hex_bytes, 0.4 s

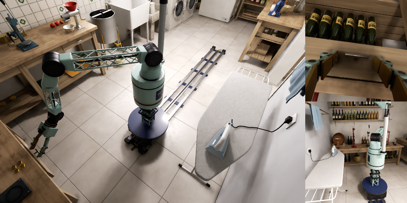R -915 1245 518, -47 59 -65, 81 -1 -59, 100. Base. Camera 1864, 1 76 65, 100 -2 0

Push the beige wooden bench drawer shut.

7167FF94C7F87F87F86E9800800800
